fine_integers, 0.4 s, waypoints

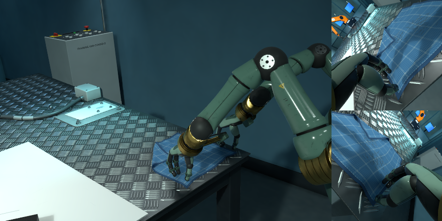R 440 31 825, 0 0 -100, 98 18 0, 27, tips 12 19 104, 18 59 106, 3 59 106. L 429 249 824, -1 0 -100, -100 3 1, 28, tips 13 -19 104, 18 -59 106, 4 -60 105. Camera -163 804 1344, 70 -61 -37, -67 -74 -7
44033,3103,82467,-20163,-24063,-38,2746,1241,1922,10434,1776,5925,10552,348,5930,10553,42931,24880,82369,21799,-22572,-77,2779,1253,-1923,10435,1773,-5928,10551,356,-5995,10547

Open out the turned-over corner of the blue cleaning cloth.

43941,3069,81123,-20182,-24067,-1,2747,1255,1896,10436,1773,5945,10556,350,5924,10556,42830,24817,81041,21832,-22526,-45,2793,1266,-1897,10437,1770,-5948,10554,359,-6015,10553
